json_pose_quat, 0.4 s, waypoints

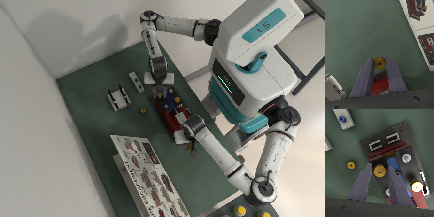R 359 -190 949, 0 0 -100, -86 50 0, 34. L 379 116 978, 0 0 -100, 94 -34 0, 25. Base. Camera 632 372 2118, -19 -38 -91, -88 48 -1
{"right": {"position": [0.359, -0.190, 0.949], "rotation": [0.001, 0.498, -0.867, 0.001], "gripper": 0.034}, "left": {"position": [0.379, 0.116, 0.978], "rotation": [0.000, -0.819, -0.573, -0.003], "gripper": 0.025}, "base": [0.000, 0.000, 0.000]}

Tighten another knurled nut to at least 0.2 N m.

{"right": {"rotation": [0.001, 0.497, -0.868, 0.001], "gripper": 0.000}, "left": {"gripper": 0.000}}
